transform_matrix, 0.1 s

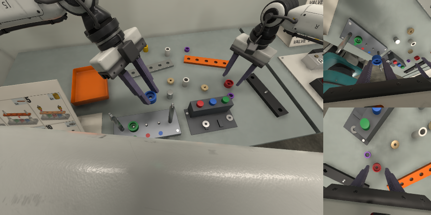R 546 -271 53, -1 0 -100, 70 71 -1, 60. L 350 60 170, -21 -45 -87, 90 -43 1, 37. Base. Head 5 62. Camera 134 5 504, 47 4 -88, 9 -100 0
right matrix: -0.709 0.705 -0.012 0.546 0.705 0.709 0.004 -0.271 0.012 -0.006 -1.000 0.053; gripper: 0.060
left matrix: 0.376 0.903 -0.208 0.350 0.783 -0.430 -0.450 0.060 -0.496 0.006 -0.868 0.170; gripper: 0.037
base: 0.000 0.000 0.000
head: 0.087 1.083

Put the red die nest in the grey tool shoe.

right matrix: -0.708 0.706 -0.009 0.547 0.706 0.708 0.001 -0.272 0.007 -0.006 -1.000 0.050
left matrix: 0.477 0.834 -0.277 0.334 0.723 -0.551 -0.417 0.047 -0.500 -0.001 -0.866 0.167; gripper: 0.027
